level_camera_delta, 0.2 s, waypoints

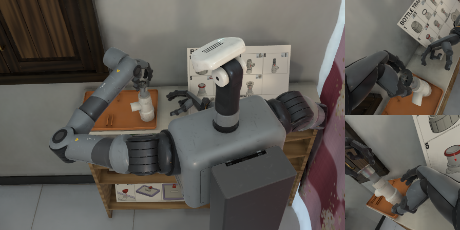R -71 1229 1124, -95 30 -12, -13 -1 99, 73, tips 17 2 124, 28 91 125, 6 92 125, -13 40 67. L -181 1111 1145, 0 100 0, -52 0 -86, 51, tips 17 -11 124, 26 -79 125, 6 -79 124, -14 -42 56. Base. Camera 1325, -4 75 66, 100 6 0

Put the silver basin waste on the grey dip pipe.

R500500500500500500501t500500500i500500500m500500500r500500500 L499504500500500500485t501492499i500504500m500504499r500500501 B500500500
